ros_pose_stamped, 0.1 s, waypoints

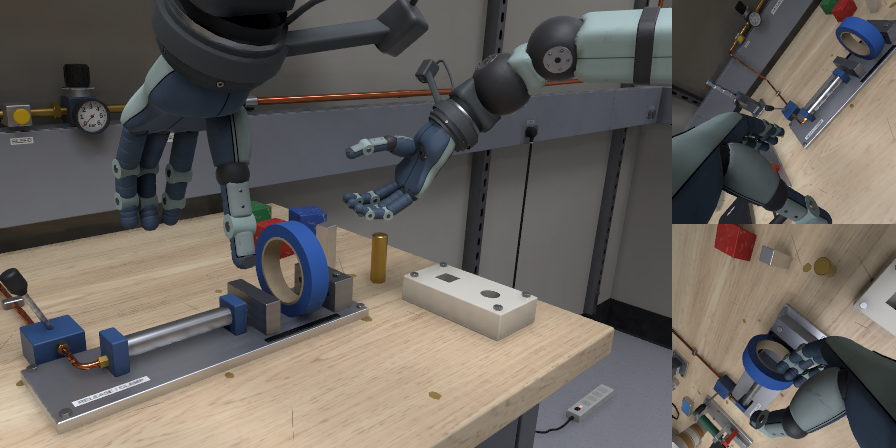R 665 -154 176, 36 93 -9, 17 -16 -97, 47, tips 12 10 105, 18 69 105, 3 70 105, -10 70 102. L 492 143 212, 0 0 -100, -100 0 0, 81, tips 13 10 103, 18 -89 104, 3 -89 105, -11 -90 102. Camera 173 317 328, 71 -64 -29, -66 -75 3
right_pose: {position: {x: 0.6647, y: -0.1541, z: 0.1765}, orientation: {x: -0.737, y: 0.057, z: -0.195, w: 0.645}}
right_gripper: {position: 0.0472}
right_thumb: {thumb_x: 0.0123, thumb_y: 0.0096, thumb_z: 0.1045}
right_index: {index_x: 0.0177, index_y: 0.0690, index_z: 0.1055}
right_middle: {middle_x: 0.0035, middle_y: 0.0697, middle_z: 0.1049}
right_ring: {ring_x: -0.0102, ring_y: 0.0697, ring_z: 0.1021}
left_pose: {position: {x: 0.4921, y: 0.1430, z: 0.2123}, orientation: {x: 0.707, y: -0.707, z: -0.001, w: 0.000}}
left_gripper: {position: 0.0806}
left_thumb: {thumb_x: 0.0126, thumb_y: 0.0103, thumb_z: 0.1033}
left_index: {index_x: 0.0178, index_y: -0.0890, index_z: 0.1043}
left_middle: {middle_x: 0.0033, middle_y: -0.0895, middle_z: 0.1053}
left_ring: {ring_x: -0.0106, ring_y: -0.0901, ring_z: 0.1021}

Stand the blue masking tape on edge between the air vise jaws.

right_pose: {position: {x: 0.6597, y: -0.1577, z: 0.1854}, orientation: {x: -0.738, y: 0.057, z: -0.193, w: 0.645}}
right_gripper: {position: 0.0473}
right_thumb: {thumb_x: 0.0124, thumb_y: 0.0093, thumb_z: 0.1045}
right_index: {index_x: 0.0177, index_y: 0.0692, index_z: 0.1055}
right_middle: {middle_x: 0.0035, middle_y: 0.0695, middle_z: 0.1058}
right_ring: {ring_x: -0.0102, ring_y: 0.0698, ring_z: 0.1021}
left_pose: {position: {x: 0.4929, y: 0.1433, z: 0.2119}, orientation: {x: 0.707, y: -0.707, z: 0.000, w: 0.000}}
